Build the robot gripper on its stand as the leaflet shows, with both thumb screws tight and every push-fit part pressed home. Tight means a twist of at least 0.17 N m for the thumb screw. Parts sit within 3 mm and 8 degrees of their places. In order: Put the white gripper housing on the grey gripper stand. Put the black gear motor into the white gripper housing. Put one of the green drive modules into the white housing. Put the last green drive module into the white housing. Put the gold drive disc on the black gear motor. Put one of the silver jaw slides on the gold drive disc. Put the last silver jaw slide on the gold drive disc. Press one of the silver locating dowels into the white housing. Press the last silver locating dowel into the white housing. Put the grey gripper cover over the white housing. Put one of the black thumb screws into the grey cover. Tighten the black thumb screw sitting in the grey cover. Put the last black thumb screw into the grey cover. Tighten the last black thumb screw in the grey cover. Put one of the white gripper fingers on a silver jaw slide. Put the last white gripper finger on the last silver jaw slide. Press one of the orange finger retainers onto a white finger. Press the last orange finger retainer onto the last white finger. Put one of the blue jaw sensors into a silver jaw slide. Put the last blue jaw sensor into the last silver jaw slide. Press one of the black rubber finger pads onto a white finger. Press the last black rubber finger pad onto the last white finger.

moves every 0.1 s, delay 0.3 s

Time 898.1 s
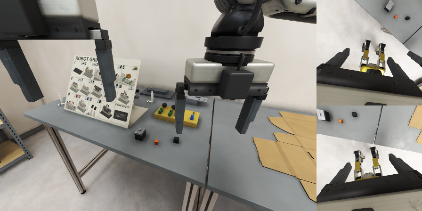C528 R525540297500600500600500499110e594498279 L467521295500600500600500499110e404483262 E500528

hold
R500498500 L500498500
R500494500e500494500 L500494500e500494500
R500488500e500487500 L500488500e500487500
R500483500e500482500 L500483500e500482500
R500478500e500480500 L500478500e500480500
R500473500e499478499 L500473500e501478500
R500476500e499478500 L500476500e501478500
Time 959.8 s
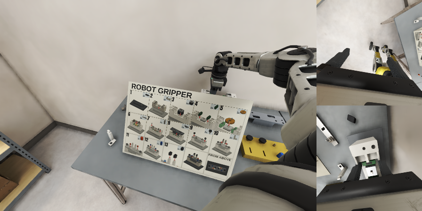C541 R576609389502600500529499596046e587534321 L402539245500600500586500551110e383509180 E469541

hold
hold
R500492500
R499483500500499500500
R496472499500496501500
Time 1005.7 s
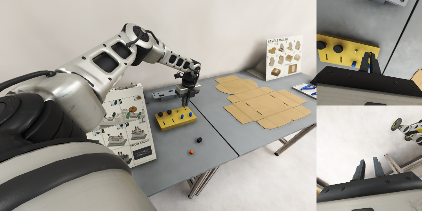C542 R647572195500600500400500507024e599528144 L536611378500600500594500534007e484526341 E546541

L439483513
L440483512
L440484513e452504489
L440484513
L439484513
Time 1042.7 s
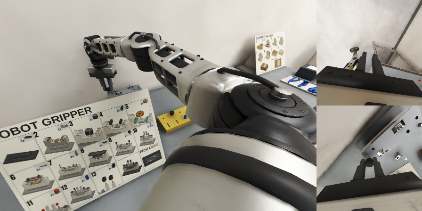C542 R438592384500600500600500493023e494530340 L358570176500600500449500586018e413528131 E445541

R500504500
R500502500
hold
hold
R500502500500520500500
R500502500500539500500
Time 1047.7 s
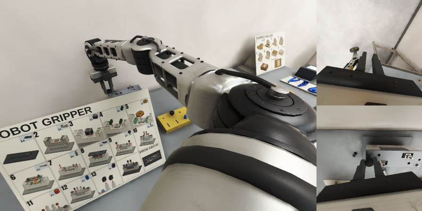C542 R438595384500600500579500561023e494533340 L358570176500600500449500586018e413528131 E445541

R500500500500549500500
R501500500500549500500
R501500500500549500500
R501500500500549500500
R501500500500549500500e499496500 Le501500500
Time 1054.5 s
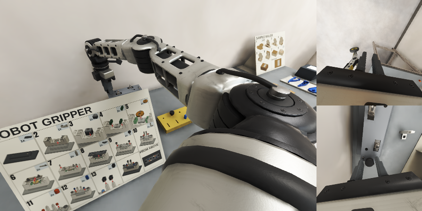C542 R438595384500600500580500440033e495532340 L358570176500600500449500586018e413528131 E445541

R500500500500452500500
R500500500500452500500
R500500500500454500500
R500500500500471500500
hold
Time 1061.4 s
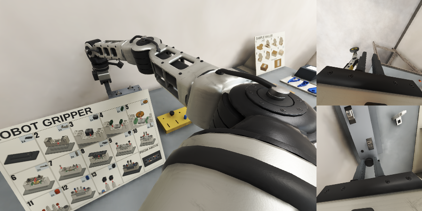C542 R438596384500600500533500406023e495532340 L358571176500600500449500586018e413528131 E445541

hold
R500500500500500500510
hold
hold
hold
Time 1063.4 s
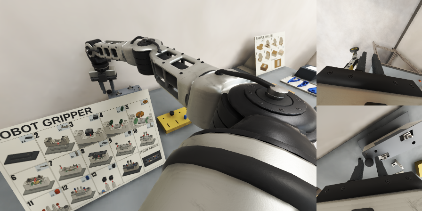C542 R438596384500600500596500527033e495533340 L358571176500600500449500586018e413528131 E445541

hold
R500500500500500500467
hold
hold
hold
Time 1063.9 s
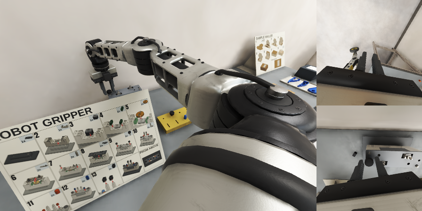C542 R438595384500600500576501565033e495533340 L358571176500600500449500586018e413528131 E445541

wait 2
R500500500500521500500
R500500500500541499500
R500500500500548499500
R500500500500548500500
R500500500500549500500e501496501
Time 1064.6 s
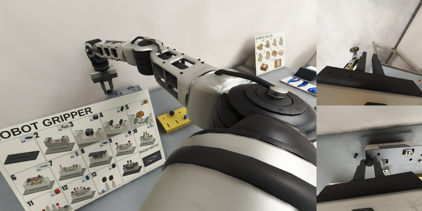C542 R438595384500600500588501548023e495533340 L358571176500600500449500586018e413528131 E445541

R500500500500549500500
R500500500500549500500
R500501500500549500500
R501501500500548500500
R501501500500548499500
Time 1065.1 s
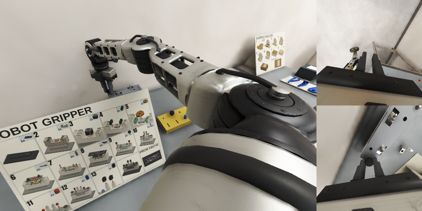C542 R438595384500600500592500460023e495532340 L358570176500600500449500586018e413528131 E445541

R501501500500549499500
R501501500500546500500
R501501500500528500500
R501501500500510500500
hold
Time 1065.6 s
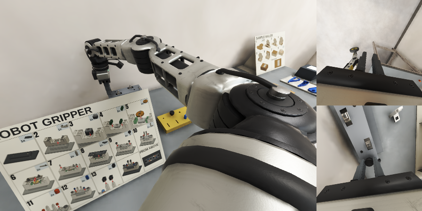C542 R438595384500600500525500403023e495532340 L358570176500600500449500586018e413528131 E445541

hold
R501501500500500500510
hold
hold
R499500500500499500500
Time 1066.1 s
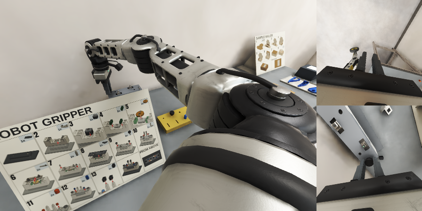C542 R438595384500600500508500400023e495532340 L358570176500600500449500586018e413528131 E445541

R499499500500496500500
R499499500500479500500
R500500500500461500500
R500501500500453500500
R500500500500452500500
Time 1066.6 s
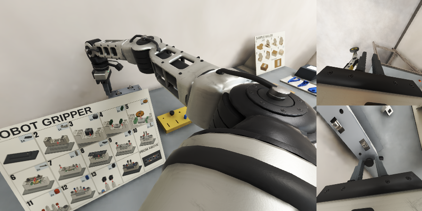C542 R438595384500600500514500401033e495532340 L358570176500600500449500586018e413528131 E445541

R500500500500451500500
R500500500500451500500
R501500500500451500500
R500500500500451500500
R500500500500452500500
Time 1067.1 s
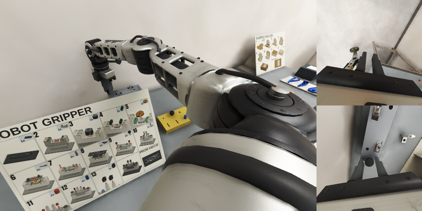C542 R438595384500600500590500456033e495533340 L358570176500600500449500586018e413528131 E445541

R499500500500452500500
R500500500500451500500
R500500500500454500500
R500499500500472500500
R500499500500490500500
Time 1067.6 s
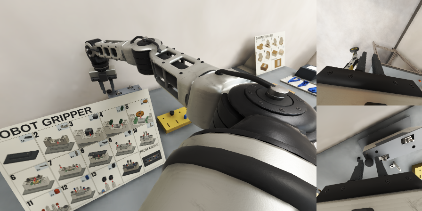C542 R438595384500600500593500536033e495533340 L358570176500600500449500586018e413528131 E445541

hold
R500500500500500500467
hold
hold
hold
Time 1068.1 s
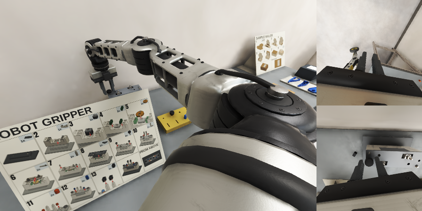C542 R438595384500600500575500566033e495533340 L358570176500600500449500586018e413528131 E445541

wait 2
R500500500500521500500
R500500500500541500500
R500501500500548500500e499496500 Le500500501
R500501500500548500500
R500501500500549500500
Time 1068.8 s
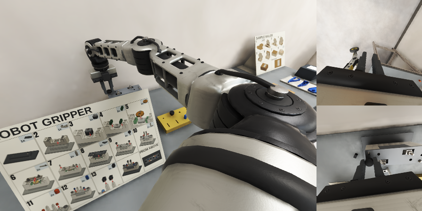C542 R438595384500600500591500540023e495533340 L358570176500600500449500586018e413528131 E445541

R500501500500549499500
R500501500500549499500
R500501500500549500500
R500501500500548500500
R500501500500548500500
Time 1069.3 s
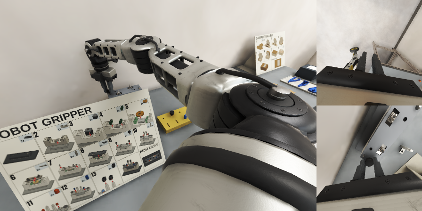C542 R438595384500600500592500460023e494532340 L358570176500600500449500586018e413528131 E445541

R500501500500549500500
R500501500500546500500
R500501500500528500500
R500501500500510500500
hold
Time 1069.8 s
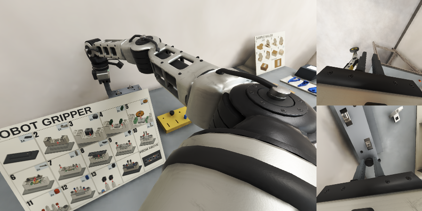C542 R438595384500600500525500403023e494532340 L358570176500600500449500586018e413528131 E445541

hold
R500501500500499500510
hold
hold
R500500500500500500500
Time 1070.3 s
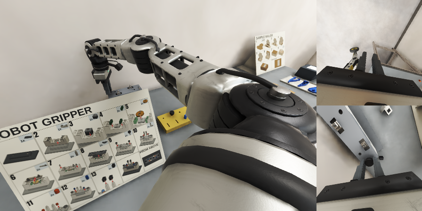C542 R438595384500600500508500400028e494532340 L358570176500600500449500586018e413528131 E445541

R500500500500497500500
R500500500500480500500
R500500500500461500500
R500499500500453500500
R500500500500452500500
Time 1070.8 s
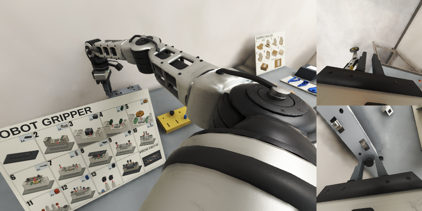C542 R438595384500600500514500401033e494532340 L358570176500600500449500586018e413528131 E445541

R500500500500452500500
R500500500500452500500
R500500500500451500500
R501500500500451500500
R501500500500452500500
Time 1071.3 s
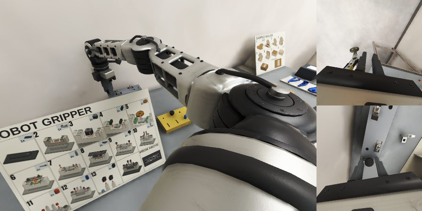C542 R438595383500600500590500455033e494532340 L358570176500600500449500586018e413528131 E445541

R500500500500452500500
R499500500500451500500
R499500500500454500500
R500500500500472500500
R500500500500490500500
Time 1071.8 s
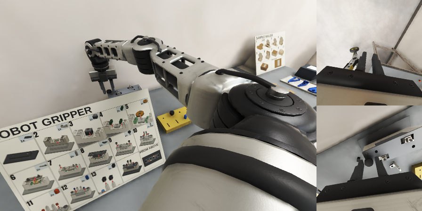C542 R438595383500600500593500535033e495533340 L358570176500600500449500586018e413528131 E445541

hold
R500500500500501500467
hold
R500500500500500500500
hold
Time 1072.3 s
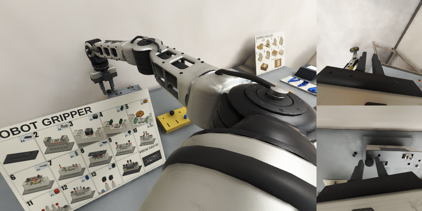C542 R438595384500600500576500565033e495533340 L358570176500600500449500586018e413528131 E445541

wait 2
R500500500500521500500
R500500500500541500500
R500500500500548500500
R500500500500548500500
R500500500500549500500e499496500
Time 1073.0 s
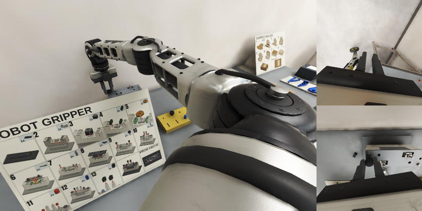C542 R438595384500600500583500555023e495533340 L358570176500600500449500586018e413528131 E445541

R500500500500549500500
R500500500500549500500
R501500500500548500500
R501500500500548500500
R501500500500549500500
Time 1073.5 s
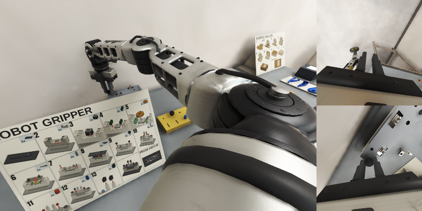C542 R438596383500600500595500468023e494532340 L358570176500600500449500586018e413528131 E445541

R500500500500549500500
R500500500500545500500
R500500500500529500500
hold
hold
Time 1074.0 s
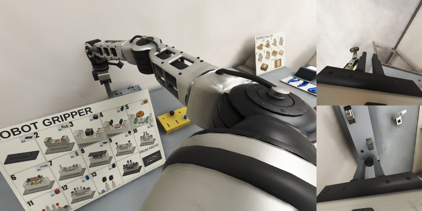C542 R438596383500600500533500406023e494532340 L358570176500600500449500586018e413528131 E445541

hold
R501500500500500500510
hold
hold
hold
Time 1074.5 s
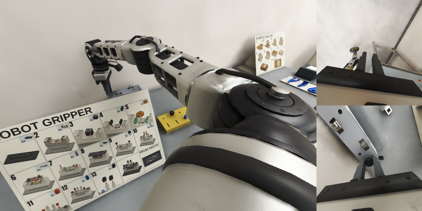C542 R438596383500600500508500400023e494532340 L358570176500600500449500586018e413528131 E445541

R499500500500489500500
R500500500500469500500
R500500500500456500500
R500500500500452500500
R500500500500451500500
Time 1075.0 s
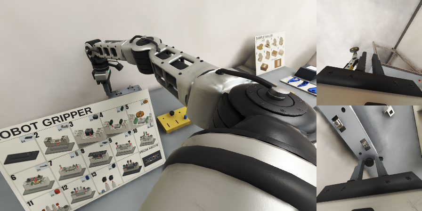C542 R438596384500600500520500402033e495532340 L358570176500600500449500586018e413528131 E445541

R500500500500451500500
R500500500500451500500
R500500500500452500500
R500500500500452500500
R500500500500451500500
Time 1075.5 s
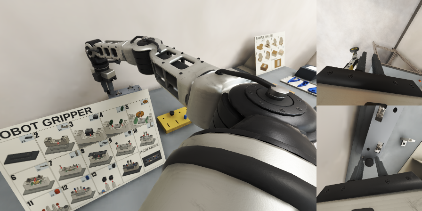C542 R438596384500600500590500456033e495533340 L358570176500600500449500586018e413528131 E445541

R500500500500451500500
R500499500500451500500
R500499500500462500500
R500500500500482500500
hold
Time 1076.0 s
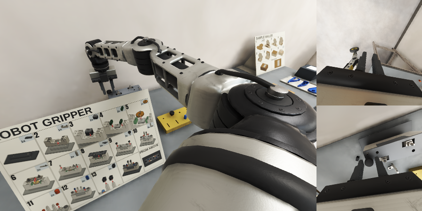C542 R438596383500600500590500544033e495533340 L358570176500600500449500586018e413528131 E445541

hold
R500500500500500500466
hold
hold
hold
hold
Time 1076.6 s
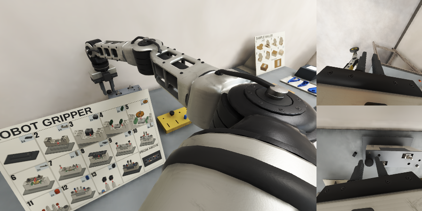C542 R438596384500600500576500565033e495533340 L358570176500600500449500586018e413528131 E445541

hold
R500500500500521500500
R500500500500541500500
R500500501500548500500
R500500501500548500500
R500500500500549500500e498496499 Le500501500
R500500500500549500500
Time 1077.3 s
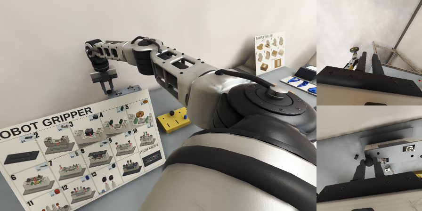C542 R438596383500600500592500540023e495533340 L358570176500600500449500586018e413528131 E445541

R500501500500549500500
R501501500500549500500
R501501500500549500500
R501501500500548500500
R501501500499548500500
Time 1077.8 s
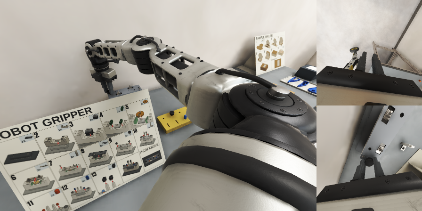C542 R438596384500600500588500452023e495532340 L358570176500600500449500586018e413528131 E445541

R500501500499546500500
R501501500500529500500
hold
hold
hold
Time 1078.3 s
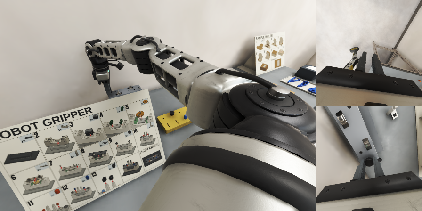C542 R438596384500600500517500401023e494532340 L358570176500600500449500586018e413528131 E445541

R501501500500500499510
hold
hold
hold
R499499500500489500500
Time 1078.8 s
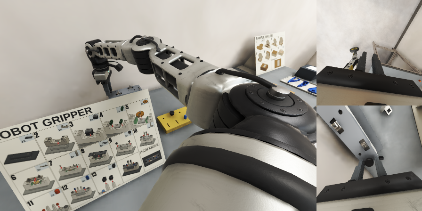C542 R438596384500600500508500400033e494532340 L358570176500600500449500586018e413528131 E445541

R499499500500469500500
R500500500500456500500
R500500500500452500500
R500500500500452500500
R500500500500451500500
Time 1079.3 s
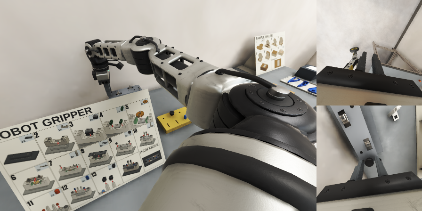C542 R438596384500600500537500407033e494532340 L358570176500600500449500586018e413528131 E445541

R500500500499451500500
R500500500499451500500
R500500500500452500500
R500500500500452500500
R500500500500451500500
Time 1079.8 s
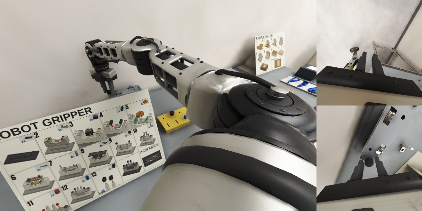C542 R438596384500600499596500473033e494533340 L358570176500600500449500586018e413528131 E445541

R500500500500451500500
R500500500500462500500
R500500500500482500500
hold
hold
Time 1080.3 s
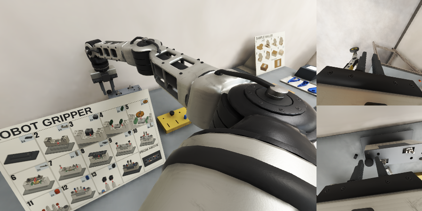C542 R438596384500600500581500558033e494533340 L358570176500600500449500586018e413528131 E445541

R500500500500500500466
hold
hold
hold
hold
